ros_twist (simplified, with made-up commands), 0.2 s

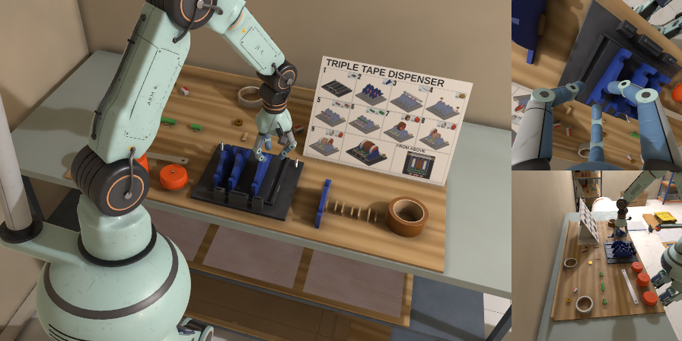R 368 -220 136, 0 0 -100, -3 100 0, 39, tips 0 -28 146, 24 14 147, -24 14 147. Base. Camera -612 -478 1035, 69 21 -69, 32 -95 3

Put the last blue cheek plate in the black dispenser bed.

twist: {linear: {x: -0.019, y: -0.162, z: -0.004}, angular: {x: 0.00, y: 0.00, z: 0.00}}
gripper: {position: 0.040}
thumb: {thumb_x: 0.000, thumb_y: 0.000, thumb_z: 0.000}
index: {index_x: 0.000, index_y: 0.000, index_z: 0.000}
middle: {middle_x: 0.000, middle_y: 0.000, middle_z: 0.000}
cmd_vel: {linear: {x: 0.000, y: 0.000}, angular: {z: 0.00}}
